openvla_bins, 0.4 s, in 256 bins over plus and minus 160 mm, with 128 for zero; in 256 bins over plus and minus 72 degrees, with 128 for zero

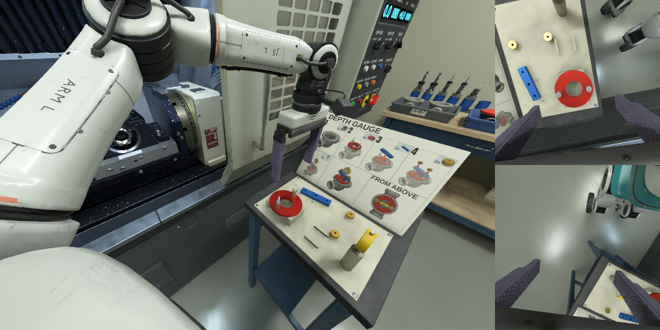R 369 116 48, 0 80 60, -85 -31 42, 128. L 131 4 477, -1 80 60, -80 35 -48, 128. Base. Camera 1389, 0 -80 -60

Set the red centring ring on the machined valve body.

128 128 128 128 128 128 255 133 158 156 127 125 125 255 128 128 128
